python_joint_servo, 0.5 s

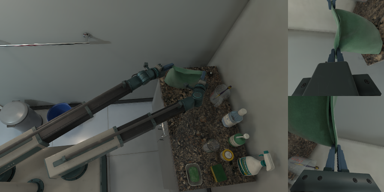R joints 69 160 159 67 -42 15, 504 -960 1134, 84 -48 -26, 25 -9 96, 6. L joints -61 221 220 -4 -15 -75, 577 -765 1133, 49 -83 -26, -30 12 -95, 6. Torso joints 708. Camera -75 -443 2075, 43 -12 -90, -11 -99 7
right.servo_j([1.210, 0.160, 0.159, 1.172, -0.726, 0.255])
right.gripper.move(0.006)
left.servo_j([-1.061, 0.221, 0.220, -0.063, -0.265, -1.307])
left.gripper.move(0.006)
torso.move(0.708)

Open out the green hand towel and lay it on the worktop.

right.servo_j([1.186, 0.176, 0.176, 1.206, -0.802, 0.207])
right.gripper.move(0.005)
left.servo_j([-1.049, 0.221, 0.220, -0.131, -0.263, -1.212])
left.gripper.move(0.005)
